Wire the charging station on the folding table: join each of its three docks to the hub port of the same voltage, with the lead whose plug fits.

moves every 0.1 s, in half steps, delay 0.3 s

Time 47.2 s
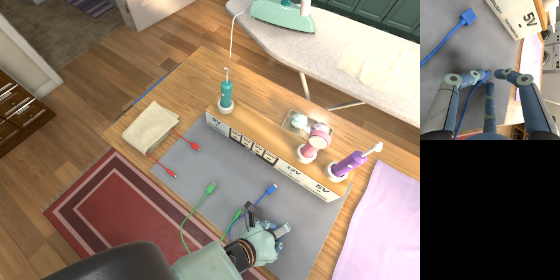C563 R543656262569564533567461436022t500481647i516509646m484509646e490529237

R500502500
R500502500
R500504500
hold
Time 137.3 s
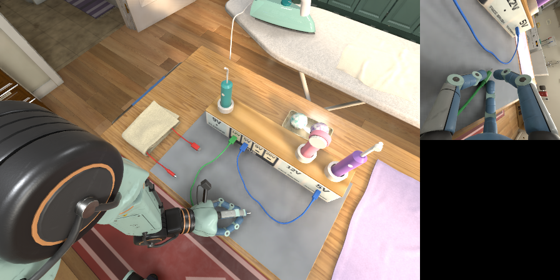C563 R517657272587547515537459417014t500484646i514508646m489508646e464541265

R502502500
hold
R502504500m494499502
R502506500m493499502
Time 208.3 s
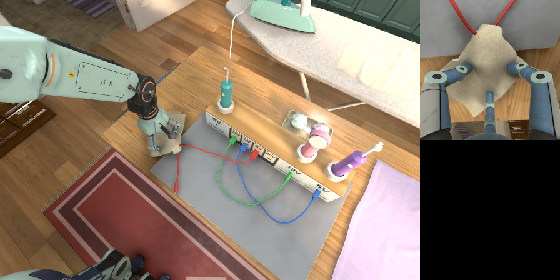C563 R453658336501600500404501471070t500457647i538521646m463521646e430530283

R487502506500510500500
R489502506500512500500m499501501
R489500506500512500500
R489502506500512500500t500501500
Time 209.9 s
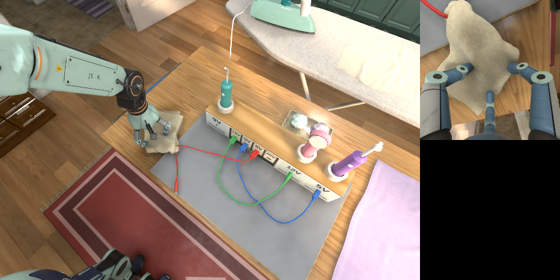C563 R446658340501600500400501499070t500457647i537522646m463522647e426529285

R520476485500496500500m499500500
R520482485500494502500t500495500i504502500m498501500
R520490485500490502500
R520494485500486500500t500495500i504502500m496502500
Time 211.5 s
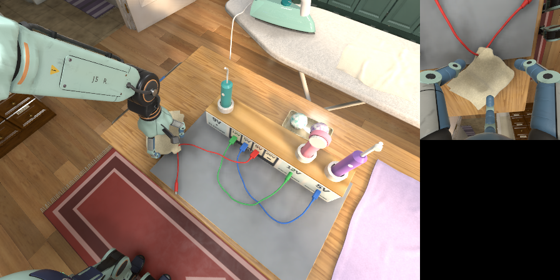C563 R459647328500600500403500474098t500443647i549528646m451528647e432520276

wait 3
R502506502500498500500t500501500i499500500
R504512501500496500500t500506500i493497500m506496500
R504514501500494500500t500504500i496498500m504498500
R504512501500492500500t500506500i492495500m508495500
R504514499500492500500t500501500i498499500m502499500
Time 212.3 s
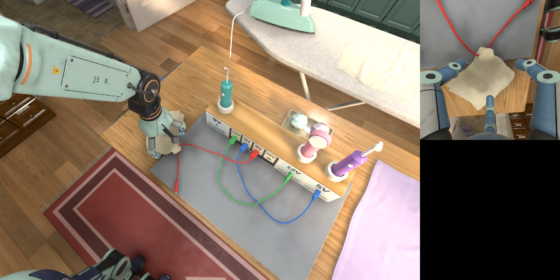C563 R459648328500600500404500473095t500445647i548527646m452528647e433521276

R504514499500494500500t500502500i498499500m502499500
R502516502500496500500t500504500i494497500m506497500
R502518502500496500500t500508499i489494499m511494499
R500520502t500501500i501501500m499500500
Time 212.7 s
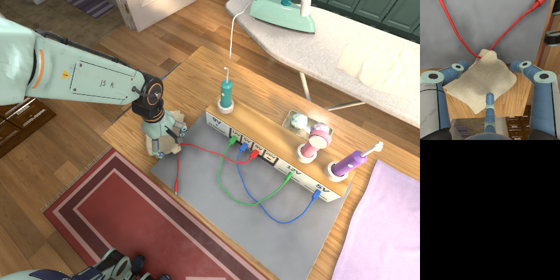C563 R460651329500600500405500467084t500449647i542524646m457525647e434523277

R500516502
R500510502
R500504500
Rm499501500
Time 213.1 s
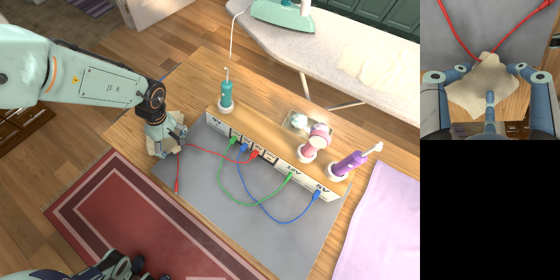C563 R460655329500600500406500466077t500453647i539523646m460523647e435526279

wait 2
R500502500
R500506500
R500508500
R500508500
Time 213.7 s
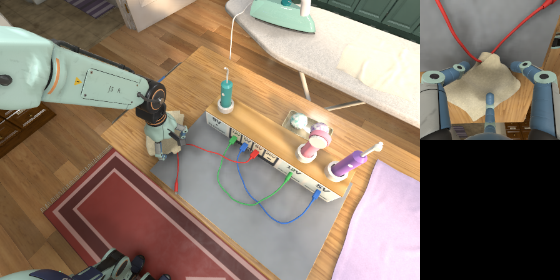C563 R460656329500600500406500466082t500451647i542525646m458524647e435527279

R500506500
R500504500
R500504500
R500504500
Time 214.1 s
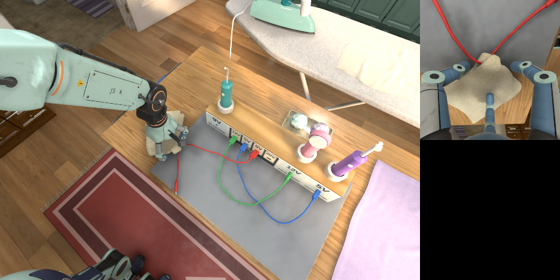C563 R460657329500600500406500466082t500451647i542525646m458524647e435528280

hold
R500502500
hold
hold
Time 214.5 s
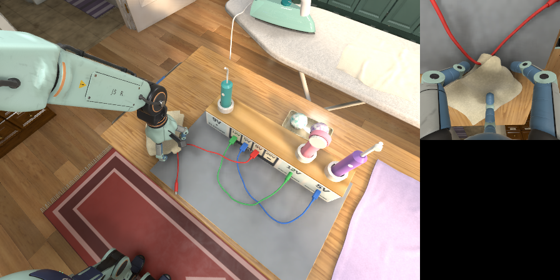C563 R460658329500600500406500466082t500451647i542525646m458524647e435528280

Rt500505500i496497500m504498500
hold
Rt500505500i496497500m504498500
Rt500505500i496498500m504497500
Rt500505500i496498500m504497500
Rt500505500i496498500m504497500
Rt500505500i496498500m505498500
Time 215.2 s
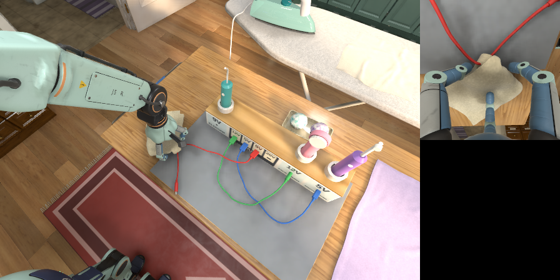C563 R460658329500600500406500466073t500457647i539522646m461523647e435528280

Rt500505500i496498500m505498500
Rt500506500i496498500m505498500
Rt500506500i496498500m505497500
Rt500506500i496498500m505497500
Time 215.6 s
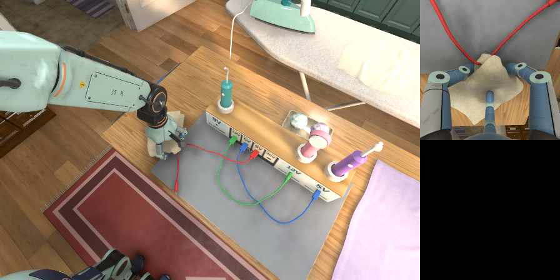C563 R460658329500600500406500466063t500463647i534520646m464521647e435528280

Rt500506500i496498500m505497500
Rt500506500i496498501m505497500
Rt500506499i496497500m505497499
Rt500506500i496497500m505497500
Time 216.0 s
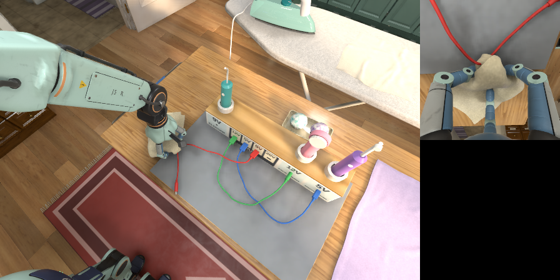C563 R460658329500600500406500466052t500469647i530518646m469518647e435528280

Rt500506500i495497500m505497500
Rt500506500i495497500
Rt500507499i495497499m505497499
Rt500507499i495496499m506496499
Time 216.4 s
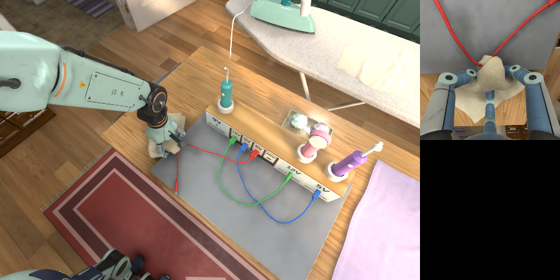C563 R460658329500600500406500466042t500476647i526515647m473516647e435528280

Rt500507499i495497499
Rt500506500i495497500m505497500
Rt500501499m505497499
Ri495496499m506496499
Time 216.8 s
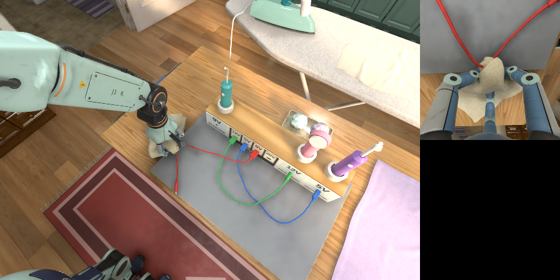C563 R460658329500600500406500466032t500481647i522513647m476514647e435528280

Ri494496499m507496499
Ri494496499
Ri494496499m502498499
Rt500502499i493496499
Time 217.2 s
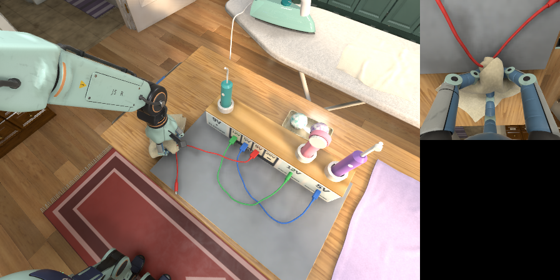C563 R460658329500600500406500466029t500480647i519511647m478513648e435528280

Ri496498498m504497498
Rt500508497i490494495m512493496
Rt500514494i483490490m519489491
Rt500518492i479488487m522487488
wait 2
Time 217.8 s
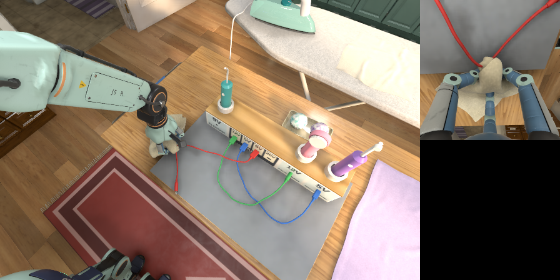C563 R460658329500600500406500466024t500481647i516509647m481511647e435528280

Ri483490490
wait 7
R500498500
R498496500
R496492501
R496492503
R494492503
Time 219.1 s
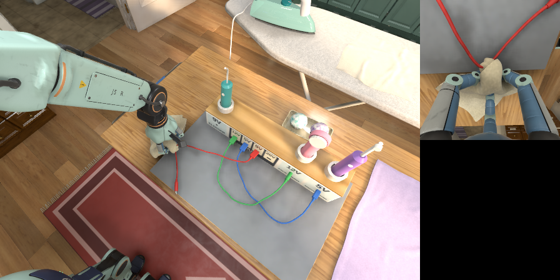C563 R460658329500600500406500466018t500484646i513508646m484510646e435528280

R490494503
R490496502
R490498502
R490498503
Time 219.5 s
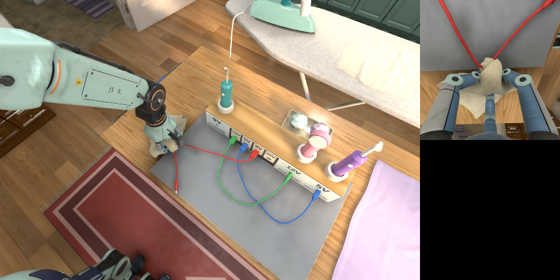C563 R459656329500600500406500466018t500484646i513508646m484510646e434527279

R490500503
R490500503
R490500502
R490500502
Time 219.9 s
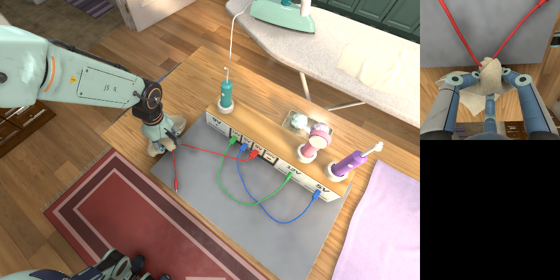C563 R458656330500600500406500466018t500484646i513507646m484510646e433526280

R490500503
R488500504
R488500504
R502500500
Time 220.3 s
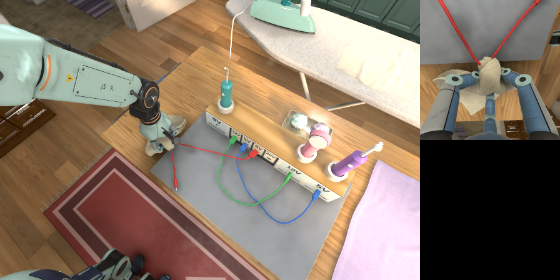C563 R456656330500600500406500466018t500484646i513507645m484510646e432526280

hold
hold
hold
hold
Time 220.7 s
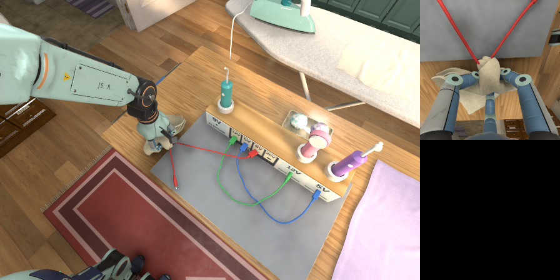C563 R455656331500600500406500466018t500484646i513507645m484510646e432526280

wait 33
R498500500
R496500501
R494500501
R494500501
R492500501
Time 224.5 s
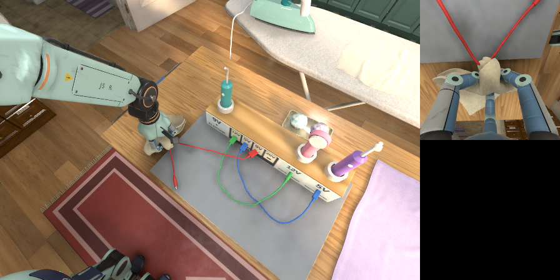C563 R455656331500600500406500466018t500484646i513507645m484510646e432526280

hold
R492500503
R492500503
R492500501
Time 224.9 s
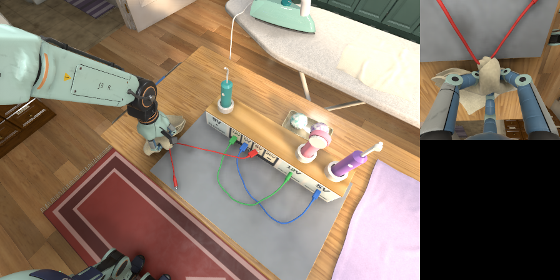C563 R454656331500600500406500466018t500484646i513507645m484510646e431526280

R502500500
hold
hold
hold
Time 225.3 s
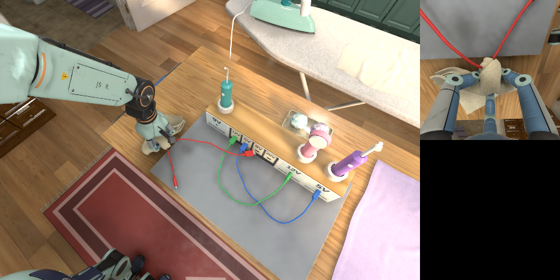C563 R453656331500600500406500466017t500484646i513507645m484510646e431526280

hold
hold
hold
hold
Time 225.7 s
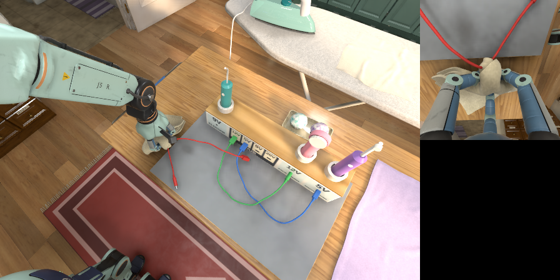C563 R454656331500600500406500466017t500484646i513507645m484510646e431526280

hold
hold
hold
hold
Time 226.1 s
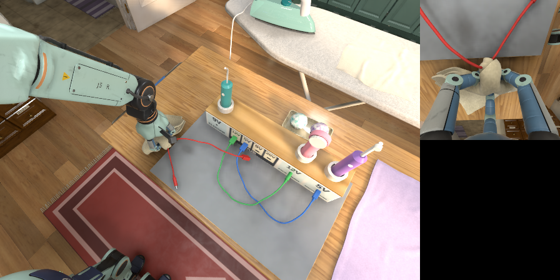C563 R454656331500600500406500466017t500484646i513507645m484510646e431526280

hold
R501502504
R503504506
R503504508
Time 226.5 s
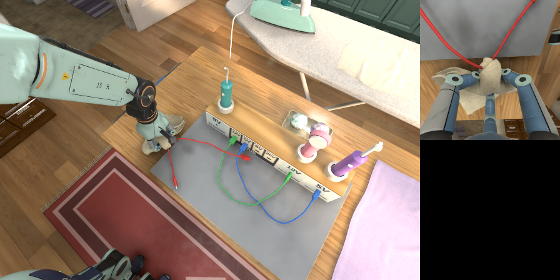C563 R454656331500600500406500466017t500484646i513507645m484510646e431526280

R503504510
R502506510
R501508508
R501508506
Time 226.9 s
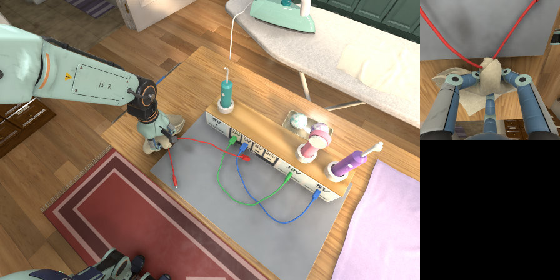C563 R455656332500600500406500466017t500484646i513507645m484510646e431528281

R501508504
R500506502
R500504502
hold
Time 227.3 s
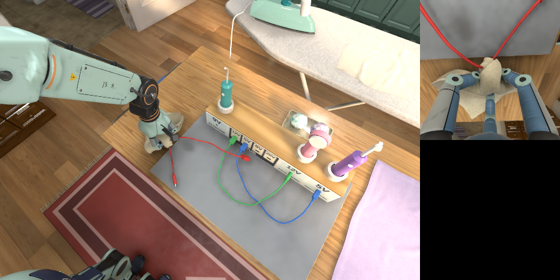C563 R455658334500600500406500466017t500484646i513507645m484510646e432529282

hold
hold
Rt500513493m517490490
Rt500506496i491495494m510494494
Rt500494499i504502499m498500499
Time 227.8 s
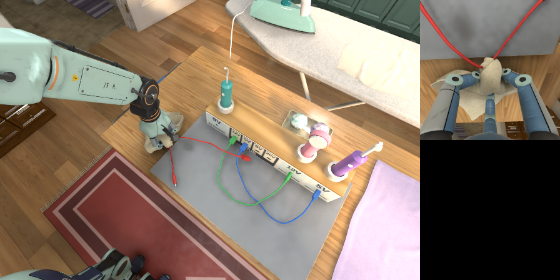C563 R455658334500600500406500466017t500484646i513507645m484510646e432530282

Rt500487501i512507501m490505501
Rt500487501i513508501m490505501
Rt500489501i511507501m491505501
Ri505503501m493504501
Rt500499500i501501500m494503501
Rt500502499i498499499m499500500
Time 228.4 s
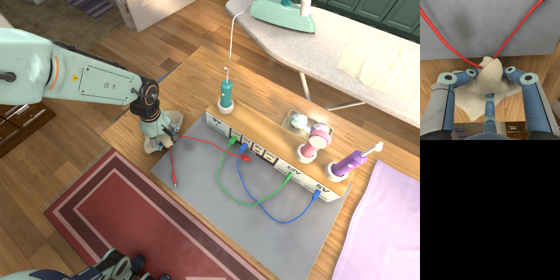C563 R455658334500600500406500466041t500471647i525514646m476514646e432530282

Rt500509498i491495497m509495497
Rt500513496i484491494m517490494
Rt500514495i483490493m519489492
Rt500509497i489494496m513493495
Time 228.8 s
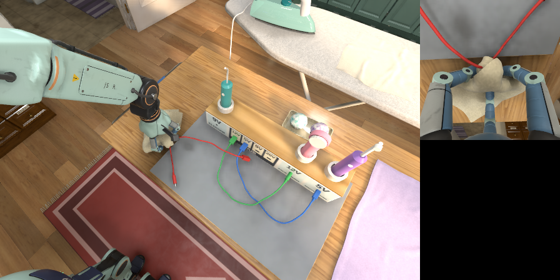C563 R455658334500600500406500466046t500468646i527515646m473515646e432530282

Rt500503500i498499500m504498499
Rt500501501i500500502m502499501
R500498500t500497501i504503502m497502501
Rt500492502i509506503m491505503
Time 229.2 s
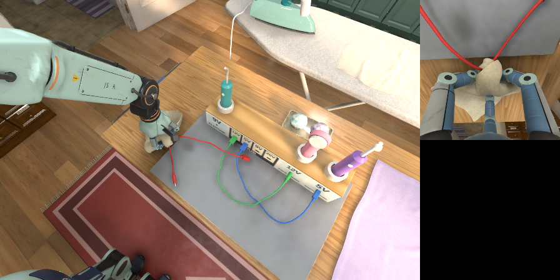C563 R455658334500600500406500466022t500479643i515508642m485509643e432530282

Rt500491502i511507503m489507503
Rt500492501i510506502m490506502
Ri506503501m492505501
Rt500499500i502501500m493504501
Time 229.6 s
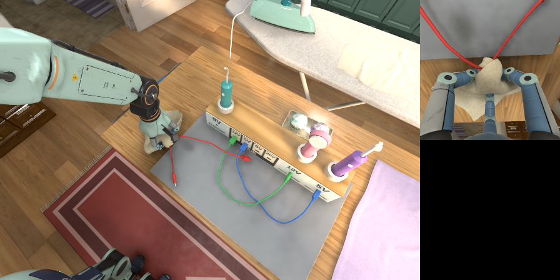C563 R455658334500600500406500466035t500472646i521512645m479512645e432530282

hold
R500500500t500498500i502501500m494503500
hold
R500498500t500496500i504502500m494503500
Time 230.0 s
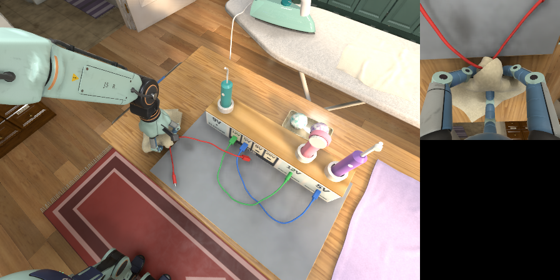C563 R455658334500600500406500466051t500467646i528516647m471517647e432530282

Rt500497500m495503500
R500498500t500495500i504503500m494504500
Ri503502500
R500494500t500496500i504502500m495503500
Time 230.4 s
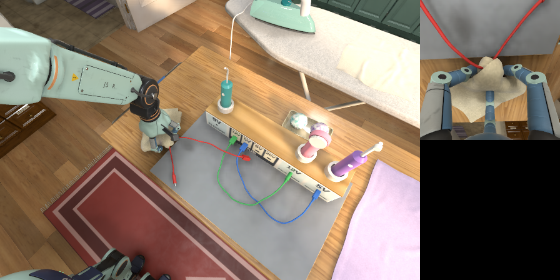C563 R455658334500600500406500466058t500464647i531518647m466520646e432529282

R502486498
R503478495t500497500i503502500
R507472495m501499500
R509470493i502501500m503498500
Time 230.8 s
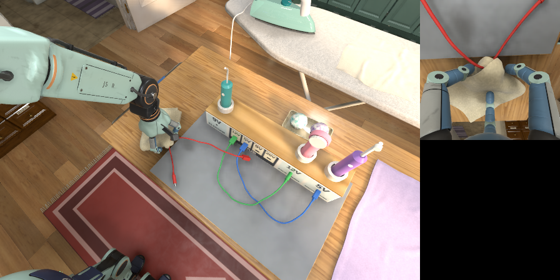C563 R455657334500600500406500466068t500459647i535520647m461523646e432528281

R512474488
R514478484
R515482481
R518484483
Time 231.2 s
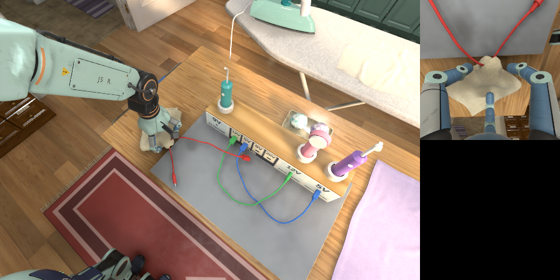C563 R456651332500600500406500466071t500457646i537522647m461522646e432524279

R519484481
R516486485
R509490493
hold
